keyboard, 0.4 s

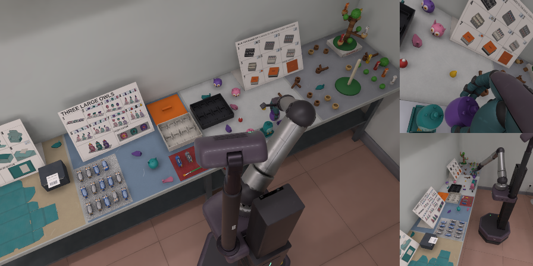R 325 1371 1097, 2 100 -2, -4 2 100, 44, tips 15 16 124, 24 74 125, 6 76 125, -10 42 56, -22 41 51. Base. Camera 1526, -4 81 58, 100 5 0

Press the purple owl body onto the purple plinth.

> d52 f47 w25 e14 x15
